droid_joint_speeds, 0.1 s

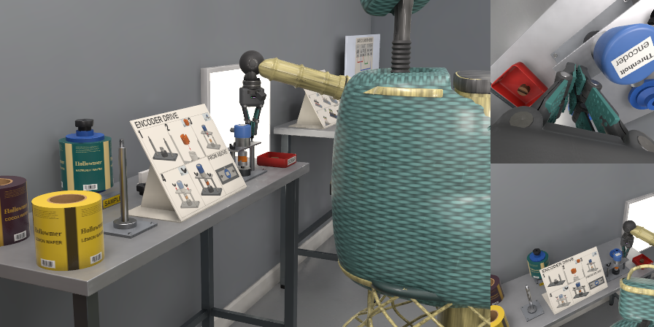R joints 127 90 70 106 95 105 -99, 561 -645 155, 0 1 -100, 90 43 1, 3. Torso joints 575. Camera 16 1579 519, 24 -95 -21, -97 -25 0

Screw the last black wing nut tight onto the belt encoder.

[0.01, 0.03, 0.01, 0.03, 0.00, 0.01, 0.00, 1.00, 0.000]
